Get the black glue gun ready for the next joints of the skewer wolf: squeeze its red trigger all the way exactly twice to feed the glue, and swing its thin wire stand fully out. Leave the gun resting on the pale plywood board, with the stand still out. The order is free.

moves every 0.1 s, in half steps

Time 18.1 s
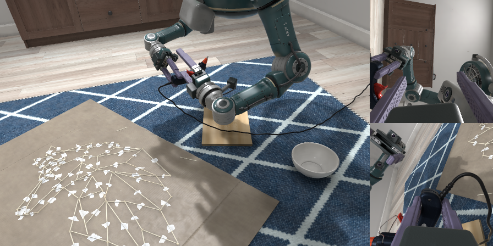C537 R484618478547534419447584505030e501585558 L488587455452479585494404472080e564583428

R541528508498468524500
R539528507498468524500
R538528509498468524500
R536528508500468525500
R536528508500466525500
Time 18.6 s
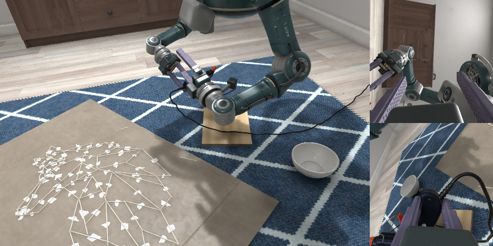C537 R494626480559546433430570487030e499585556 L488587455452479585493404472080e564583428

R536528508498466524500
R536528508498468524500
R535530510498470524500
R535530510498468524500
R535530510498468524500
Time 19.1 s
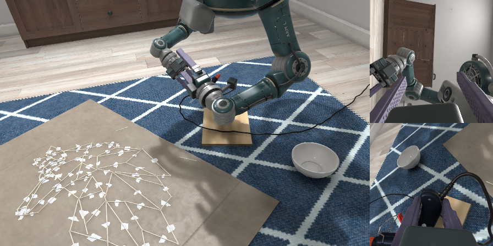C537 R503633482564559451423554464030e499586554 L488587455452478585494404472080e564583428

R535530510500468525500
R534530509500468525500
R532530508498468524500
R532530508498468524500
R533532511500468525500
